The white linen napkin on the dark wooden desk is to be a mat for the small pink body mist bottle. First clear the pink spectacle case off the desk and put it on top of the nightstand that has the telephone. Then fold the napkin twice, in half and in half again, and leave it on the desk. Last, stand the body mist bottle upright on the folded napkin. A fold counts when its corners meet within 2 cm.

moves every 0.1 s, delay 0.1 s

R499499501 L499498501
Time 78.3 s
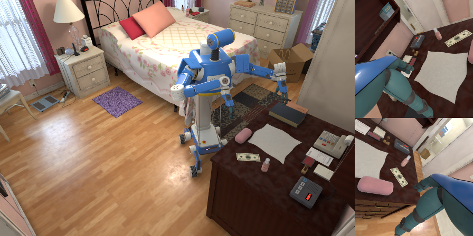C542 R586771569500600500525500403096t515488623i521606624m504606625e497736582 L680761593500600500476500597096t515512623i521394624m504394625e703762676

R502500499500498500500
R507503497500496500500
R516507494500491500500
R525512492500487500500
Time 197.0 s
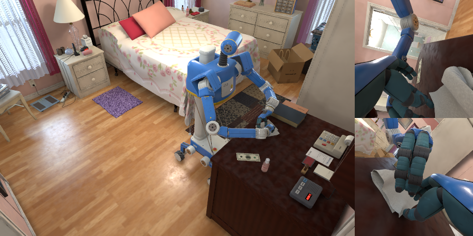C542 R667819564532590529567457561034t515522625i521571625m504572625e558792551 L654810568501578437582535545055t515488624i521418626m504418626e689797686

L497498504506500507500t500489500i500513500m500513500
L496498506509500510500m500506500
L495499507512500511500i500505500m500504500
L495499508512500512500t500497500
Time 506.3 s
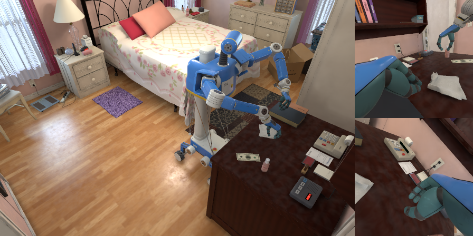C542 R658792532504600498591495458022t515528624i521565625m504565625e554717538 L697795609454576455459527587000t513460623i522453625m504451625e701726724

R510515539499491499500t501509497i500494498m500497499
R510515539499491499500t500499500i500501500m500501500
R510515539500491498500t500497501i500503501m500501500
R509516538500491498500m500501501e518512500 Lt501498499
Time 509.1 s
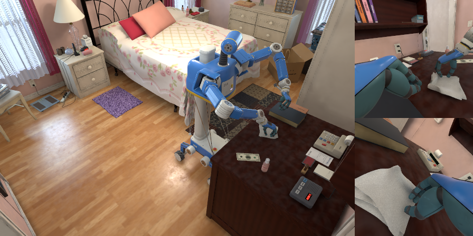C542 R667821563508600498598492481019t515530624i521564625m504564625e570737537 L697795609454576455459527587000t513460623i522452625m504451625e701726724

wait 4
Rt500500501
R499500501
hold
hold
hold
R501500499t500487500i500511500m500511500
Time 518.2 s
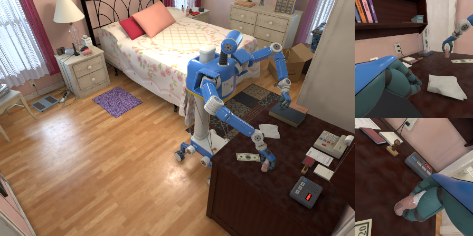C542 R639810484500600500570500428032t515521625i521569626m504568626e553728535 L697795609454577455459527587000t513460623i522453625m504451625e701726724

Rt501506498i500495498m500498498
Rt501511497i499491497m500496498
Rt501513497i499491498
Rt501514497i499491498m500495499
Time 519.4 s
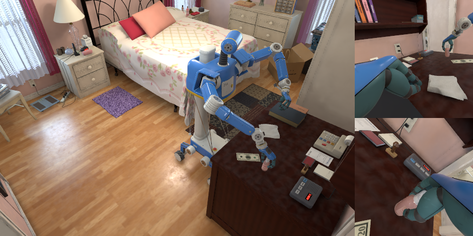C542 R639806484500600500570500428030t515522624i521567626m504567625e552727535 L697795609454577455459527587000t513460623i522453625m504451625e701726724

R508460525e495478505
R512470538e500479505
R516483546e505485504
R518492550e508490503
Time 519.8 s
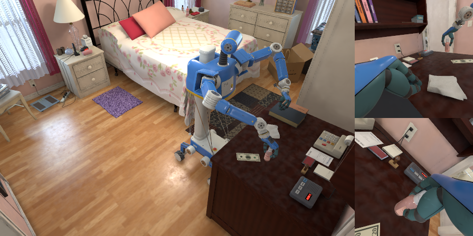C542 R643792495500600500570500428030t515522624i521567626m504567625e549719537 L697795609454577455459527587000t513460623i522453625m504451625e701726724

R518498552e512493502 Li500498500
R517499551e514494502
R517499552e517495502
R517499551e520495503
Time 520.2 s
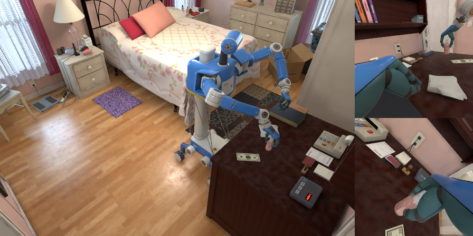C542 R650792516500600500570500428030t515522624i521567626m504567625e553715538 L697795609454576455459527587000t513460623i522453625m504451625e701726724

R518498552e523495504
R518498551e526495505
R518498551
R517498551
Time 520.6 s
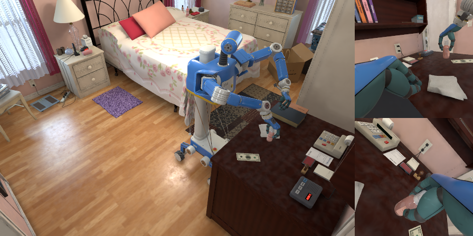C542 R658792537500600500570500428030t515522624i521567626m504567625e562713540 L697795609454576455459527587000t513460623i522453625m504451625e701726724

R516499550
R517499550e534498511 Li501497500
R517502551e537499513
R516507549e537502514
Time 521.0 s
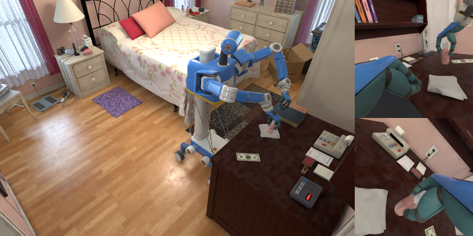C542 R666792557500600500570500428030t515522624i521567626m504567625e574712543 L697795609454576455459527587000t513460623i522453625m504451625e701726724

R513519539e534511511
R508528525e528518508
R503528513e518518504
R500520504e509514501
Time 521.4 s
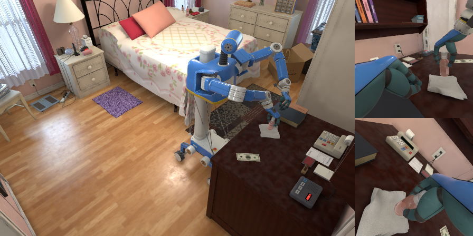C542 R671801572499600499570500428030t515522624i521567626m504567625e588715548 L698795609454576455459527587000t513460623i522453625m504451625e701726724

R498510500e504508500
hold
hold
hold
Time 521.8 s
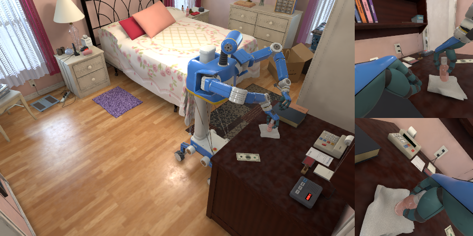C542 R671805572500600500570500428030t515522624i521567626m504567625e591719548 L697795609454576455459527587000t513460623i522453625m504451625e701726724

hold
hold
hold
R498498499
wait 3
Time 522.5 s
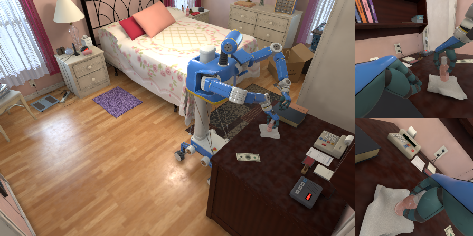C542 R671805572500600500570500428030t515522624i521567626m504567625e590719548 L697795609454576455459527587000t513460623i522453625m504451625e701726724

R499505500
R499511500
R498512500t502513498m501496499
R498509500
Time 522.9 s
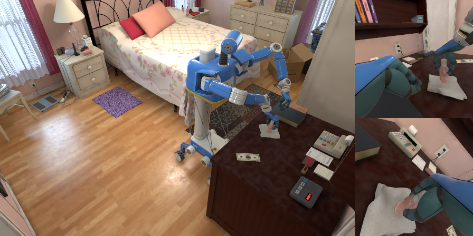C542 R671809572500600500570500428030t515522624i521567626m504567625e591721548 L697795609454576455459527587000t513460623i522453625m504451625e701726724

hold
hold
R498500500
hold
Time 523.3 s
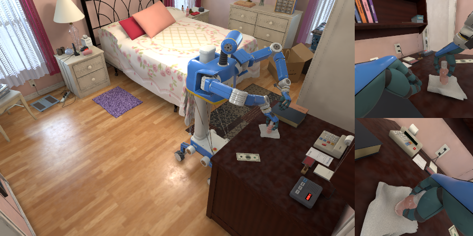C542 R671810572500600500570500428030t515522624i522567626m504567625e592722548 L697795609454576455459527587000t513460623i522453625m504451625e701726724

Li500498500
Rt501507499i499495499m500498500
Rt500501500i500499500m500499500
Rt500498500i500502500m500502500
Rt500496500i500504500m500504500 Li500497500
Rt500491500i500513500m500513500
Rt500491500
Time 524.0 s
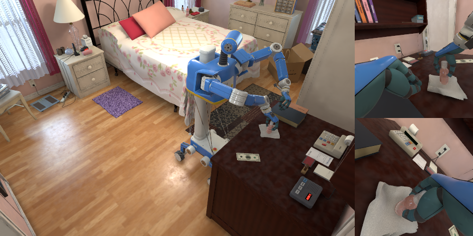C542 R671810572500600500570500428035t515519625i521569626m504569626e592722548 L697795609454576455459527587000t513460623i522453625m504451625e701726724

Rt500497500i500507500
Rm500502500
hold
hold
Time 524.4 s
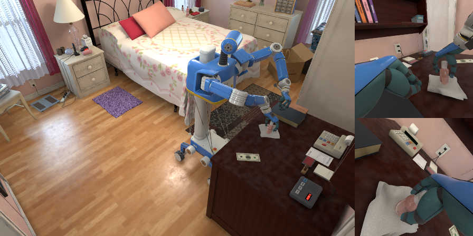C542 R671811572500600500570500428052t515513625i521580626m504580626e592722548 L697795609454576455459527587000t513460623i521453625m504451625e701726724

Rt500501500
Li501497500
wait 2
R499491500t500492500i500507500m500508500
R499481500
R499471500e495483502
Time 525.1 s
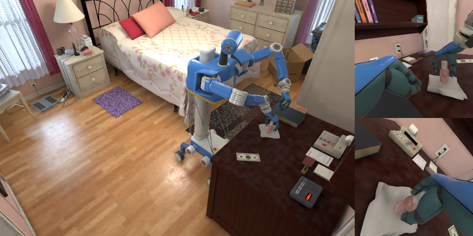C542 R671810572500600500570500428053t515513625i521581626m504581626e591722548 L697795609454576455459527587000t513460623i522453625m504451625e701726724

R498464500m500502499e491476502
R498454500e489473503
R495448500e484472502
R481454499e474474498
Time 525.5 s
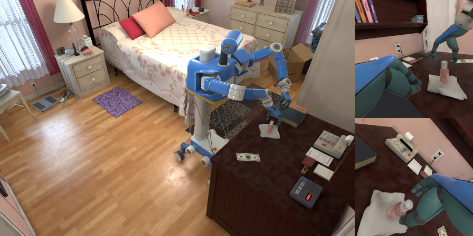C542 R671793572500600500570500428065t515506625i522587626m504587625e588713548 L697795609454576455459527587000t513460623i522453625m504451625e701726724

R464465497e464479494
R450479495e455485490
R444488495e451491489
R443495495e451495491
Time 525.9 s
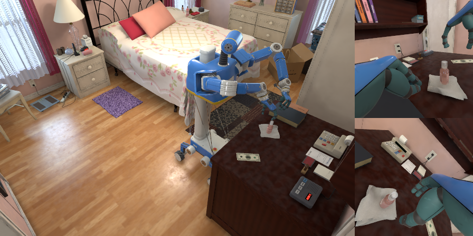C542 R656781571500600500570500428065t515506625i522587626m504587625e573704546 L697795609454576455459527587000t513460623i522453625m504451625e701726723

R448496495
R460497497
R473498498
R487499499
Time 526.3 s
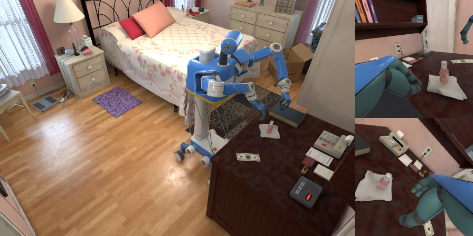C542 R637779569501600500570499428065t515506625i522587626m504587625e554702543 L697795609454576455459527587000t513460623i522453625m504451625e701726724

hold
hold
hold
hold
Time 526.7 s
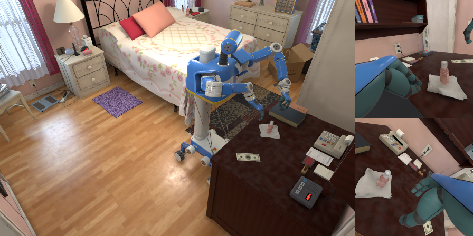C542 R635779569500600500570500428065t515506625i522587626m504587625e551703543 L697795609454576455459527587000t513460623i522452625m504451625e701726724

L498496501t501501500i502494501m500498500
L498494503501500499500t501512501i502484503m500488501
L498491505t501523501i503472502m499477501
L498488506501500498500t500525500i502470500m500475500
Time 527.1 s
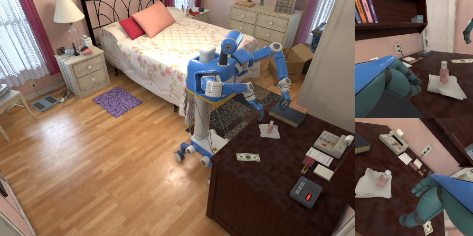C542 R635779569500600500570500428065t515506625i522587626m504587625e551703543 L697794610455577455459527587006t514466624i523446627m504444626e701725724

L498486508502500498500t500517500i499479499m501481499
L498484509502500498500i497490498m501490499
L497482510502500498500t501502500
L497483509502500498500
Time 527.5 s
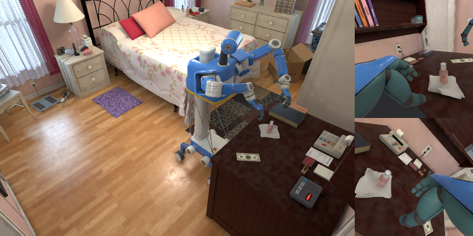C542 R635779569500600500570500428065t515506625i522587626m504587625e551703543 L697789613457579457460526588051t514487624i522420626m504421625e698719726

L497485508502501498500
L497488507
L498491505501500499500t501499500i500501499
L499493503
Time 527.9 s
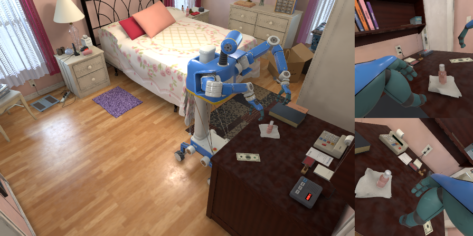C542 R635779569500600500570500428065t515506625i522587626m504587625e551703543 L696784616458581459461525589051t514487624i522420626m504421625e695714729

Li500501500
hold
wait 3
L497498500
hold
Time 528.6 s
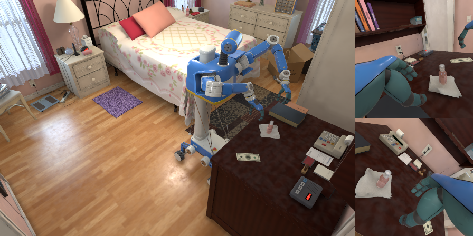C542 R635779569500600500570500428065t515506625i522587626m504587625e551703543 L696783617459581459461525589050t515486624i521421625m504421625e694712730

hold
hold
hold
hold
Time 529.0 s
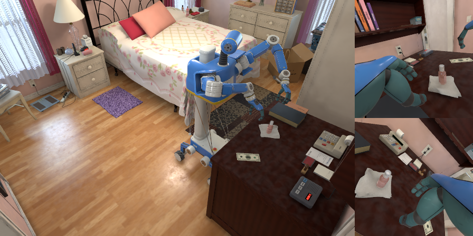C542 R635779569500600500570500428065t515506625i522587626m504587625e551703543 L696783617459581459461525589050t515486624i521421625m504421625e694712730

hold
hold
hold
hold
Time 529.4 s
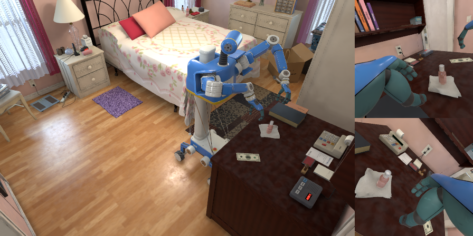C542 R635779569500600500570500428065t515506625i522587626m504587625e551703543 L696783617459581459461525589050t515486624i521421625m504421625e694712730

hold
hold
hold
hold
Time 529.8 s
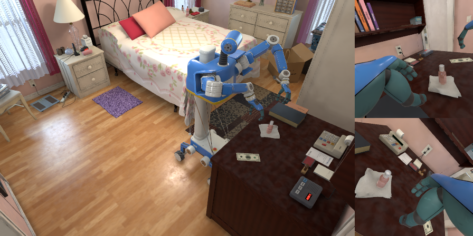C542 R635779569500600500570500428065t515506625i522587626m504587625e551703543 L696783617459581459461525589050t515486624i521421625m504421625e694712730

done
